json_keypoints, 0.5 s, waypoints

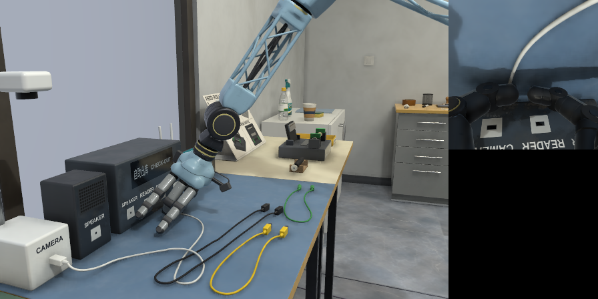R 844 -258 10, 48 0 -88, 22 97 12, 10, tips 0 -18 158, 30 123 159, 0 15 160, -30 123 158. Camera 603 678 382, 11 -97 -21, -99 -11 -1
{"arm": {"points": [785.9, -257.9, 115.4, 840.6, -273.0, 8.6, 847.2, -244.0, 12.1], "thumb": [0.0, -17.8, 157.8], "index": [30.3, 123.1, 158.5], "middle": [0.0, 15.5, 159.9], "ring": [-30.3, 123.3, 158.4]}}

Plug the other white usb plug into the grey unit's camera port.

{"arm": {"points": [767.8, -250.0, 113.2, 822.3, -265.3, 6.2, 829.1, -235.6, 9.8], "thumb": [0.0, -18.2, 157.7], "index": [30.3, 125.0, 156.5], "middle": [0.0, 15.7, 160.0], "ring": [-30.3, 124.9, 157.2]}}
